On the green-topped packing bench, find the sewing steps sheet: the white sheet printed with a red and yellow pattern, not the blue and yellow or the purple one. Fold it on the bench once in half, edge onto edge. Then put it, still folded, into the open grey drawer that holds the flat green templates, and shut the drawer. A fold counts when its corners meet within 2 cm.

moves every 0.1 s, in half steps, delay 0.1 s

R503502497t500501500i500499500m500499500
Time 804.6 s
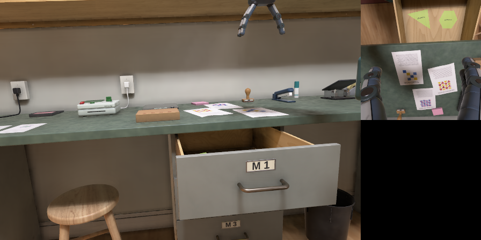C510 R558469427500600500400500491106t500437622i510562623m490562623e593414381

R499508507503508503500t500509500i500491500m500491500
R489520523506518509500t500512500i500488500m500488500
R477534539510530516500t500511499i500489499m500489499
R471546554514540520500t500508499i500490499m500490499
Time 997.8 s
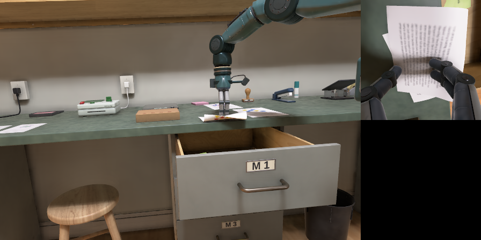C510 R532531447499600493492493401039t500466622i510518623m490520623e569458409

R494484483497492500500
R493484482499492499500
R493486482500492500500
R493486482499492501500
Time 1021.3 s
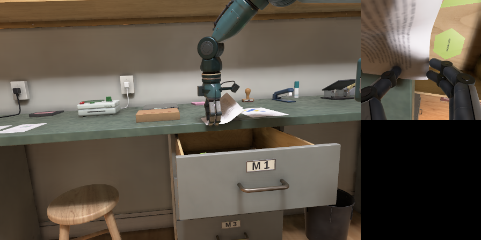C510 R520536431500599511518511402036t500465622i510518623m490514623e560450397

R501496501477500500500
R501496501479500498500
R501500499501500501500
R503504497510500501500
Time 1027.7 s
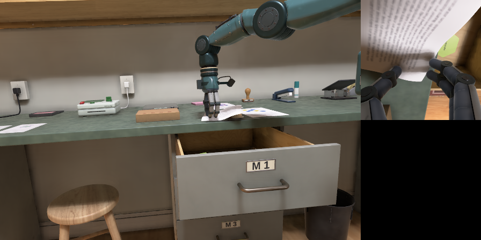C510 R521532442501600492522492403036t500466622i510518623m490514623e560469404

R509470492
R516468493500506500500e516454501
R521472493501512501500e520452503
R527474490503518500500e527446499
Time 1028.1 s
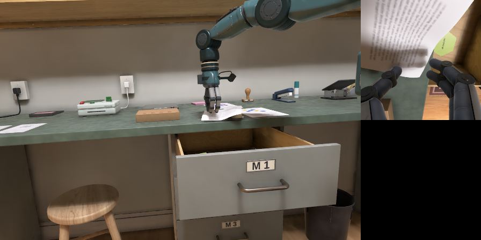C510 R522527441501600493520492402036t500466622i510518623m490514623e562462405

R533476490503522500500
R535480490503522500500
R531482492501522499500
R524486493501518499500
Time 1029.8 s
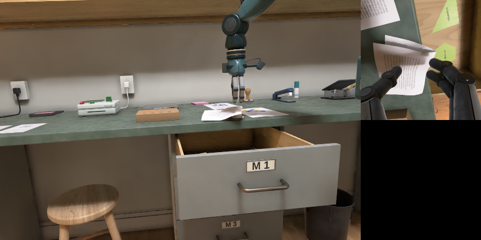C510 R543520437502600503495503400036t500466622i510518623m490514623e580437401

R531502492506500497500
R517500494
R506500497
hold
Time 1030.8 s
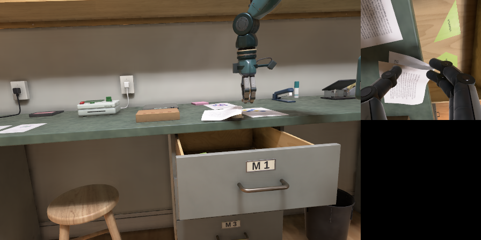C510 R550520436504600507495507400036t500466622i510518623m490514623e584433399

hold
R501500499t500491500i500504500m500507500
hold
Rt500493500
R501502499501500501500
hold
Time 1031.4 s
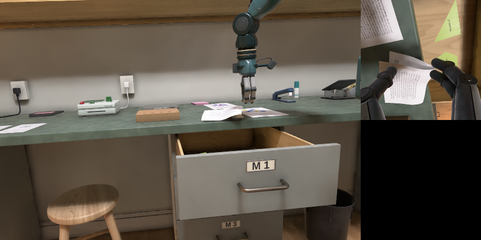C510 R550520436504600507495507400048t500458622i510521624m490520623e584433399

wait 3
R503500497
hold
hold
R490504501499504499500
R476508504496506499500
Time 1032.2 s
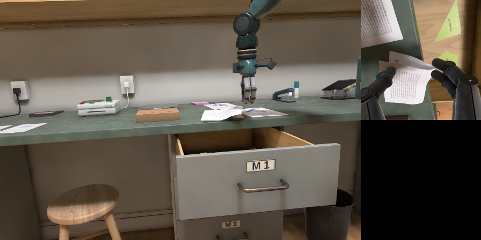C510 R550520436503600507494508400049t500458622i510522624m490521623e583434400

R462510507494508500500
R453512510493512499500
R450512513493514499500
R449512511493514499500
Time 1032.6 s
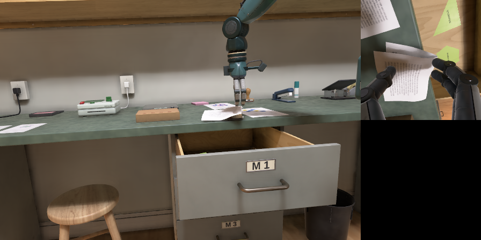C510 R540522438505600502487503401049t500458622i510522624m490521623e575442403

R455516508496512499500
R460522505500508500500
R475528503507504499500
R487530499510502499500
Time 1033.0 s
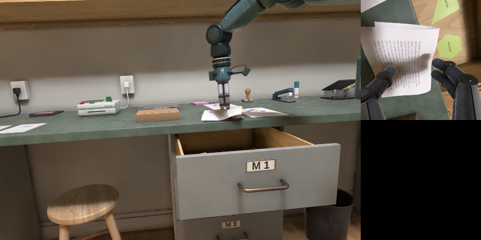C510 R531525440506600499479500402049t500458622i510522624m490521623e568450404

R494524497510500499500
R500516497507498499500
hold
hold
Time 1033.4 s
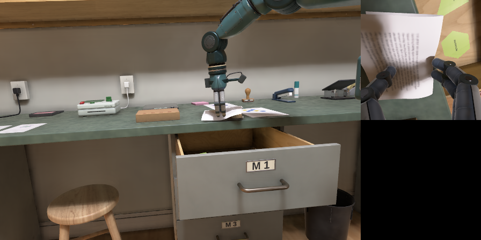C510 R529531440508600505479506402050t500458622i510522624m490521623e565453403

R501500499
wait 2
R501504496
R501508496499502501500
R503510497496502501500
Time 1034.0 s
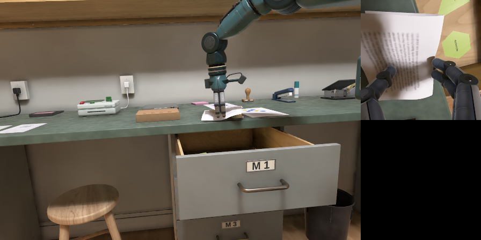C510 R529531440508600505479507402050t500458622i510522624m490521623e565453403

R501508499
R501508499499500501500
R503508497496500501500
R503506497
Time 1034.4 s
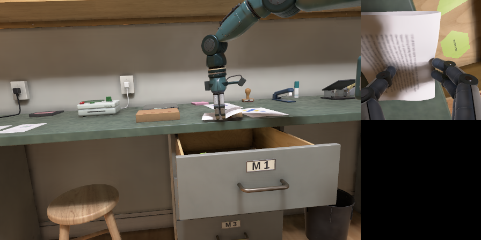C510 R529533440507600503478504402050t500458622i510522624m490521623e565455403

R501504499
hold
R503502497
hold
hold
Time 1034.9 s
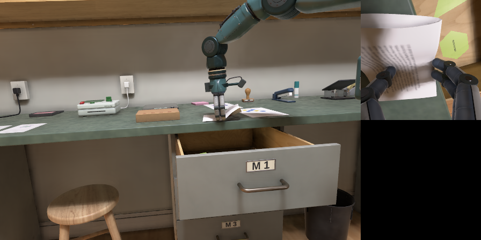C510 R529534440507600501478503402050t500457622i510522624m490521623e565456404

hold
R501500501500496500500
R501500504499494501500
R501502507499492501500
R503502508500488500500
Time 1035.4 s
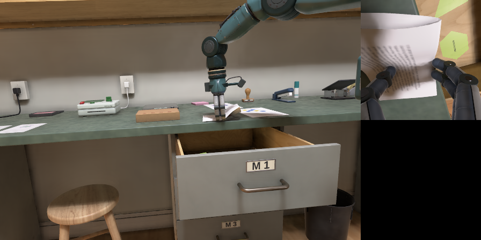C510 R529534441507600501481502402050t500457622i510522624m490521623e565456404

R501502510500488500500
R500500508500488500500
R500500508500488500500
R500500508500488500500
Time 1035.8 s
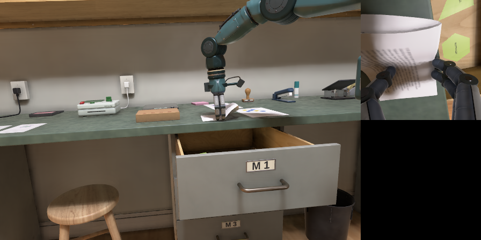C510 R528534443507600501491502400050t500457622i510522624m490521623e565459405

R501502507500490500500
R501502504500492500500
hold
hold
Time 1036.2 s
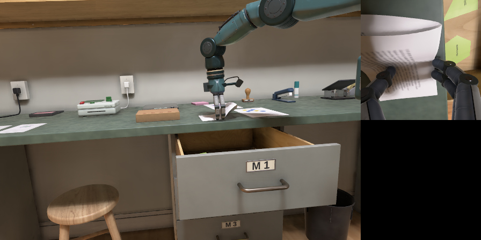C510 R528534445507600501498501400050t500457622i510522624m490521623e564461406

hold
hold
Rm500506500
hold
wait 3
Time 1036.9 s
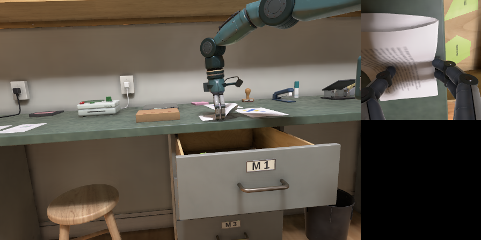C510 R528534445507600501498501400052t500457622i510522624m490526623e564461406

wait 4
Rt500511500
hold
hold
hold
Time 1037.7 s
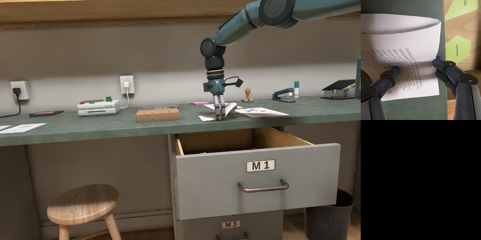C510 R528534445507600501498501400045t500466622i510522624m490527623e564461406

hold
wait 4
R506498497507504507500
R506498497514510514500
R508496497515512516500
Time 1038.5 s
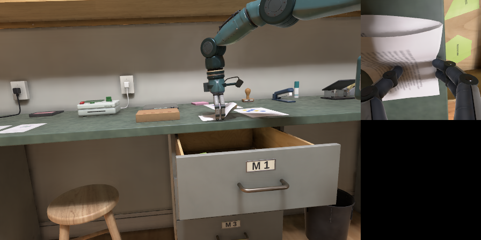C510 R528534445505600503496504400043t500468622i510522624m490527623e565459406

R507496496515510516500
R506496494515510516500
R507496496514510514500
R506498497510506510500
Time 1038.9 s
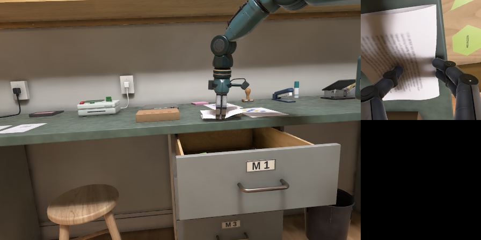C510 R529533445494599516487515402042t500468622i510522624m490527623e571449404

R500502500497498497500
R499502499
hold
hold
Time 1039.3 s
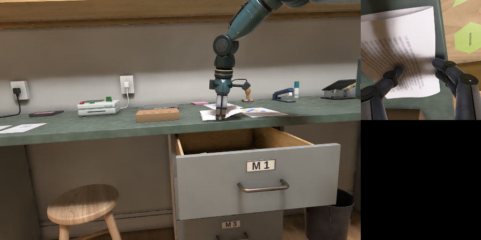C510 R529533445493598517486516402042t500468622i510522624m490527623e571449403

hold
R504500499503500503500
R504500499506502506500
hold
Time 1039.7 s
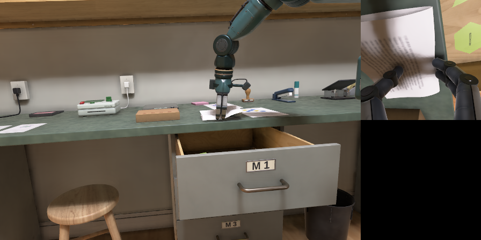C510 R529533445492598518486516402042t500468622i510522624m490527623e572448403

hold
R501500499
hold
Rt500509500
Rt500518501
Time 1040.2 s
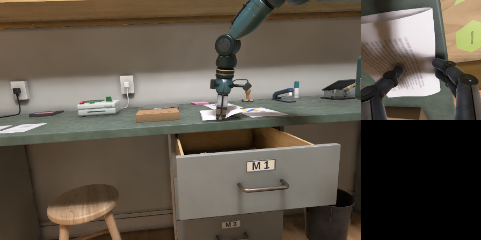C510 R529533445491598519484518403042t500468622i510522624m490527623e572447403

Rt500518501
Rt500515500
Rt500509499
hold
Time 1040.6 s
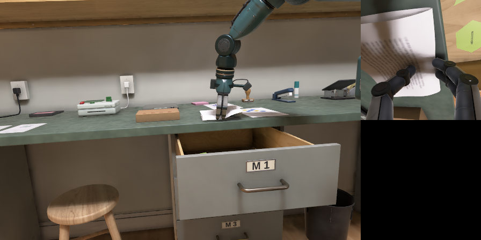C510 R529533445491598519484518403023t500488623i510522624m490527623e572447403

hold
hold
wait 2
R503502500492500500500
R501504501482500499500
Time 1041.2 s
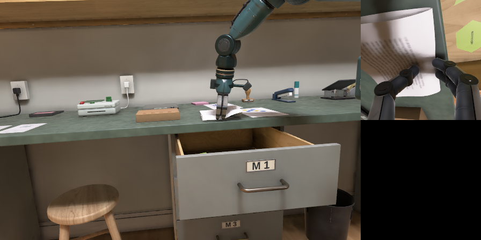C510 R529533445491598518485517403019t500491622i510522624m490527623e572447403

R500506503477498497500
R500506503476498496500
R501504501477498497500
R503504500479498498500
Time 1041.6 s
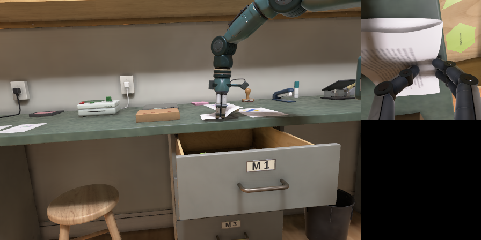C510 R529534446493600501486500401019t500491622i510522624m490527623e571454407

R501504499486498500500
hold
R503502497
hold
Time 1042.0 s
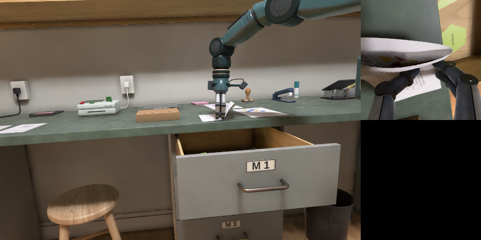C510 R529534446494600493487492401019t500491622i510522624m490527623e569460409

hold
Ri500510500m500509500
Ri500522501m500522500
Ri500522500
Ri500521499m500517499
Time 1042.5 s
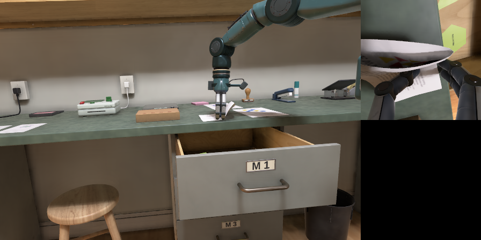C510 R529534446494600493487492401031t500492622i510535625m490539624e570460409

Ri500516498m500511499
hold
hold
Ri500502500
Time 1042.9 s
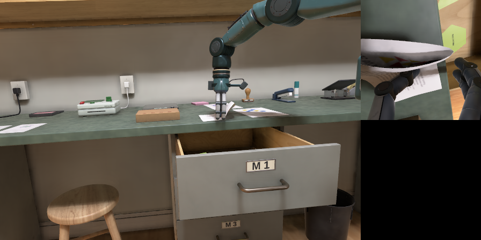C510 R529534446494600493487492401048t500492622i510554623m490554623e570460409

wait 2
R503502494507500499500
R503504489516498499500
R504504482523498497500
R504504479527496499500
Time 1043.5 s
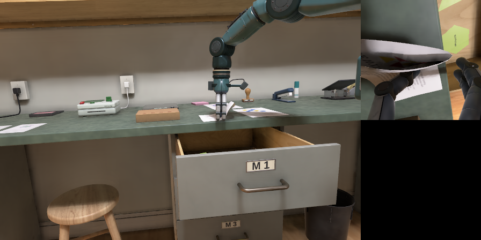C510 R529534445495600498487498401048t500492622i510554623m490554623e570456408

R503502480530496499500
R503502483530496499500
R503504486530496499500
R503504486531496497500
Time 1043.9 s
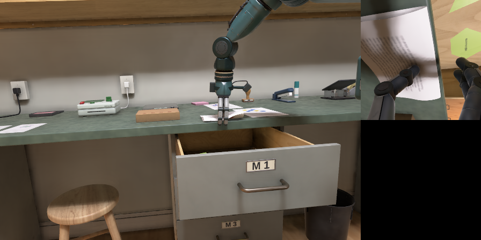C510 R530535442496598520490519402049t500491622i510554623m490554623e570448401

R503504486531496497500
R503504486530496499500
R504504487530496499500
R504504487530496499500
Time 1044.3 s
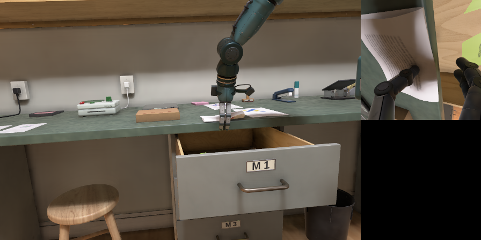C510 R530536439496591542494541409049t500491622i510554623m490554623e569446395

R503504489531498497500
R503506489531498497500
R501506487530496499500
R503504489530496499500
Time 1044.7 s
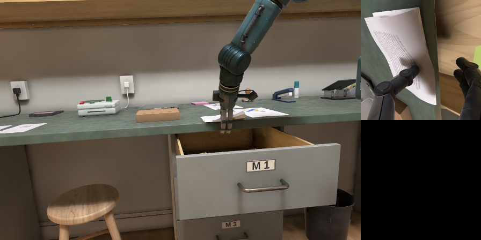C510 R530536437497579561497561421049t500491622i510554623m490554623e569450388

R504504490530496499500
R504506490530496499500
R504506490531496497500
R503506492530496499500
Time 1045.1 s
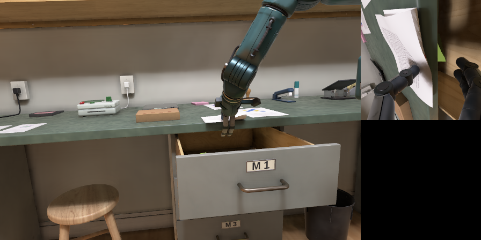C510 R530537435495563577501577437049t500491622i510554623m490554623e568457383

R501504493524498499500
R503502494518498499500
R503502494
R503502497
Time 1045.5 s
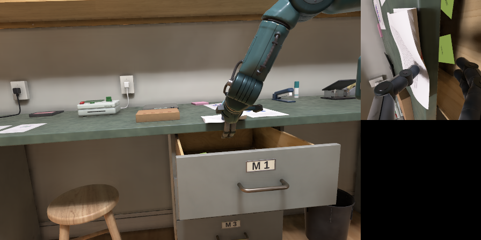C510 R530537434494548588503588452049t500491622i510554623m490554623e566463379

hold
hold
hold
hold
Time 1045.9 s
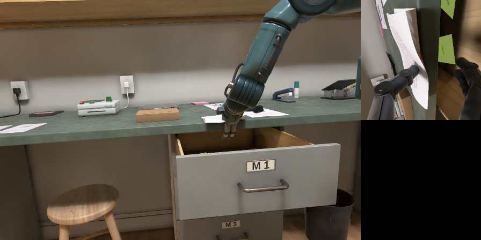C510 R531537434494547588503588453049t500491622i510554623m490554623e566464379

Ri500492500m500492500
Ri500480502m500480502
Ri500477502m500477502
Ri500478500m500478500
Ri500480499m500480499
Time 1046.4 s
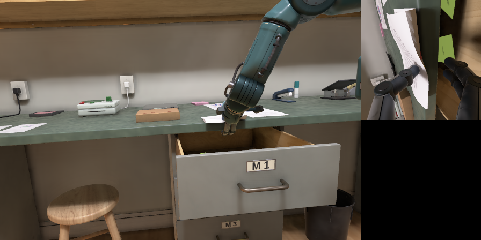C510 R531537434494547588503588453030t500491622i510536625m490535625e566464379

Ri500484498m500484498
hold
hold
hold
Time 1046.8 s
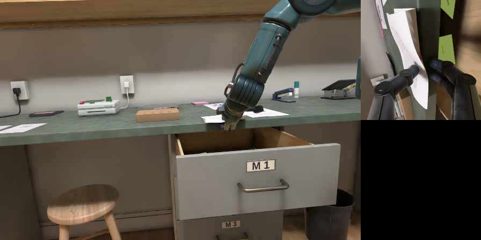C510 R531537434494547588503588453013t500491622i510518623m490518623e566464379

Ri500499500
hold
hold
Rt500501500i500488499m500488499
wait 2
Ri500493499m500490498
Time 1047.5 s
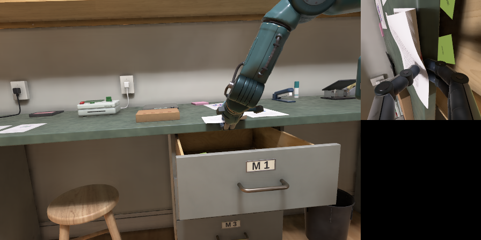C510 R531537434494547588503588453004t500491622i510509623m490510623e566464378

Ri500492499m500487497
Ri500491498m500485495
Ri500491497m500485494
Ri500492496m500485492
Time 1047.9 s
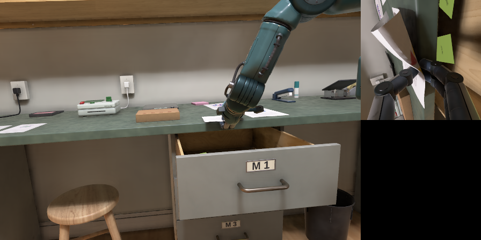C510 R530537433494548588504588453000t500490623i510504623m490505623e566464378

Ri500494495m500487492
hold
hold
Ri500502501m500504501
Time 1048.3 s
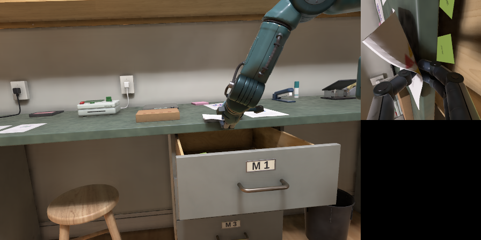C510 R530537433494547588504588453000t500489623i510503621m490503622e566463378

Rm500506501
Rm500508502
Rm500508502
Ri500501501m500500501
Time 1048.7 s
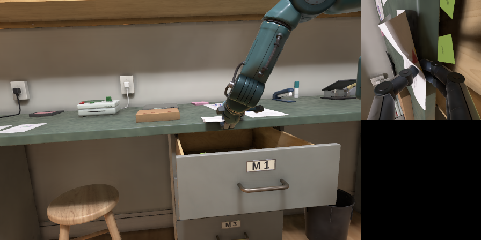C510 R530537433494547588503588453002t500491623i510505622m490510623e566463378

Ri500502501m500496499
hold
Ri500503502
Ri500503502m500498500
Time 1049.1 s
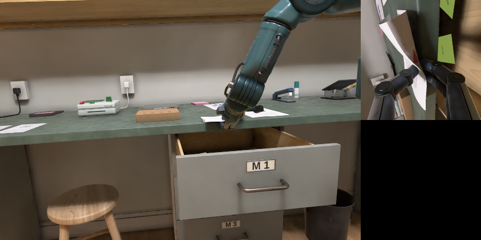C510 R530537433494547588503588453001t500491623i510505622m490507623e566463378

Rm500496499
R503500500m500495499
R503498497i500501501m500493498
R503498494i500499500m500493498
